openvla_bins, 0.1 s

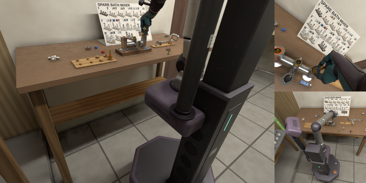R 47 -385 974, -5 84 54, -48 -49 73, 6, tips 12 31 124, 18 59 126, 7 45 70, -10 41 62, -21 41 56. Base. Camera 1151, 5 -84 -53

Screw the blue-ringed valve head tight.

128 128 128 128 128 128 0 128 128 128 128 128 128 128 128 128 128 128 128 128 128 128 128 128 128
